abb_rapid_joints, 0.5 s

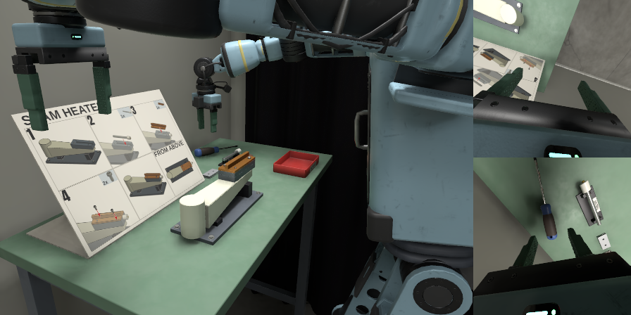R joints 97 28 -113 46 -73 74 -48, 601 -328 958, -1 0 -100, -90 44 1, 60. L joints 105 51 -87 87 -85 100 -144, 492 339 1141, 0 0 -100, 0 100 0, 110. Torso joints 519. Base. Camera 99 696 1239, 33 -88 -33, -93 -36 1
T_ROB_R: MoveAbsJ [96.6,27.6,-113.3,45.9,-73.1,74.0,-47.9], vmax, fine, tool0;
T_ROB_R: g_MoveTo 60.2;
T_ROB_L: MoveAbsJ [105.0,51.5,-86.6,87.3,-85.4,99.9,-143.5], vmax, fine, tool0;
T_ROB_L: g_MoveTo 110.0;
Set_torso [519.2];
Set_base [0.0,0.0,0.0];

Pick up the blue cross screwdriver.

T_ROB_R: MoveAbsJ [95.0,26.3,-112.9,42.4,-72.7,73.2,-47.4], vmax, fine, tool0;
